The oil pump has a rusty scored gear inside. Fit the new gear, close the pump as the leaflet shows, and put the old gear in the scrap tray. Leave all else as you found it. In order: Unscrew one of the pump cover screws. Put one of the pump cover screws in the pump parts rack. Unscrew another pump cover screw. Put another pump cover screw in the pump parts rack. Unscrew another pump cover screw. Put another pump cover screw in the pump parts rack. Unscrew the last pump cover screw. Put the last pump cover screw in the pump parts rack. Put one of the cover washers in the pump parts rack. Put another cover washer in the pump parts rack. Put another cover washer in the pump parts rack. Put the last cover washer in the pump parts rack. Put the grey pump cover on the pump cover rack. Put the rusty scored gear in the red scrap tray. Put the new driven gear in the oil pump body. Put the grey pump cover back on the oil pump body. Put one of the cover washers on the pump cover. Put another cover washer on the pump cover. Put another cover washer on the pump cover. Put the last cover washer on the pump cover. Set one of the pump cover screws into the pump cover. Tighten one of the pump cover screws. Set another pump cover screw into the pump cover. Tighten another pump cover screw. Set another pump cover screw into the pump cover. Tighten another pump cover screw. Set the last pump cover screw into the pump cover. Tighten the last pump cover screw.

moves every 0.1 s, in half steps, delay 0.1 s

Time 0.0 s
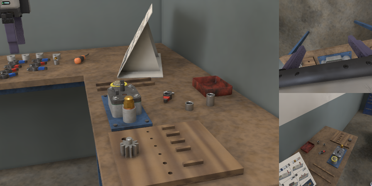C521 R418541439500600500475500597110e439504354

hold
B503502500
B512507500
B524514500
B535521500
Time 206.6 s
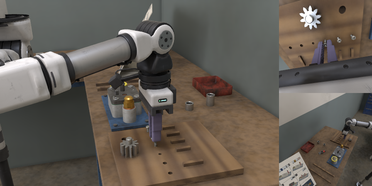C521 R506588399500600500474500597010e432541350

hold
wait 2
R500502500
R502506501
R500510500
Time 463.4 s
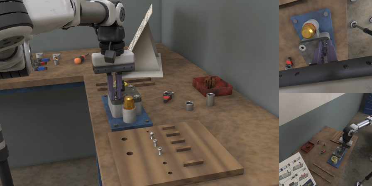C521 R480580445500600500403500474010e446512362

hold
R500502500500500500515
R500502500500500500508
hold
R500502500500498500500
R500500500
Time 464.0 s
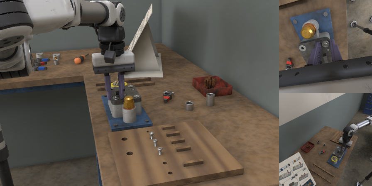C521 R480580445500600500403500474018e446511362

hold
R500500500500494500500
R500500500500484500500
R500498500500464500500
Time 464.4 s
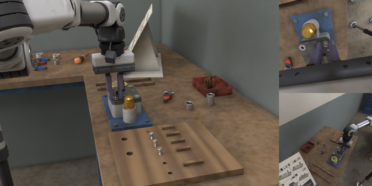C521 R480580445500600500404500471018e446512361

R498498499500442500500
R500500500500422500500
R500500500500406500500
R500500500500396500500e522554494
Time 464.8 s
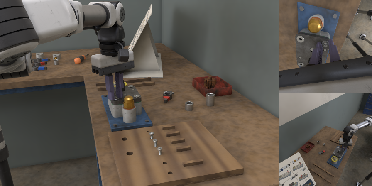C521 R479580445500600500434500424018e449519360

R500502500500392500500e524556496
R500502500500392500500e521554498
R501500498498392499500e519550499
R500500500498392499500
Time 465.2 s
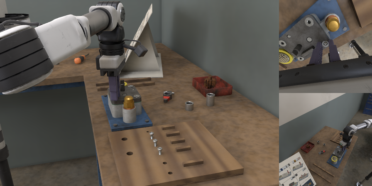C521 R479580445500600500508500400018e453531359

R500502500500392500500
R500500500500392500500e502510499
R500500500500392500500e500498500
R500500500500392500500e496488499
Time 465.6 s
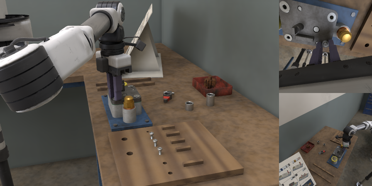C521 R479580445500600500569500428018e455536359

R502500501500392500500e502504501
R500500500500392500500e498496499
R500500500500392500500e500502500
R500500500500392500500e500502500
